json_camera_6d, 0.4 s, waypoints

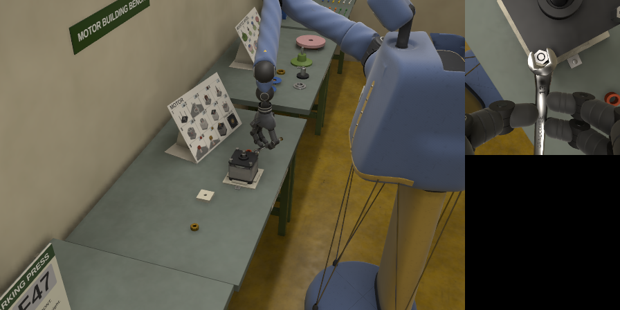R 147 -40 2187, 5 83 55, -63 -40 66, 6, tips 0 -16 159, 15 13 161, -15 13 160. Base. Camera 1319, 0 -83 -56
{"arm": {"position": [0.147, -0.040, 2.187], "rotation": [-0.771, 0.380, -0.511, -0.635, -0.401, 0.661], "gripper": 0.006, "thumb": [0.000, -0.016, 0.159], "index": [0.015, 0.013, 0.161], "middle": [-0.015, 0.013, 0.160]}, "base": [0.000, 0.000, 0.000]}

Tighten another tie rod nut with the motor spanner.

{"arm": {"position": [0.147, -0.034, 2.190], "rotation": [-0.773, 0.357, -0.525, -0.633, -0.489, 0.600], "gripper": 0.000, "thumb": [0.000, -0.005, 0.152], "index": [0.015, 0.003, 0.155], "middle": [-0.015, 0.004, 0.155]}, "base": [0.000, 0.000, 0.000]}
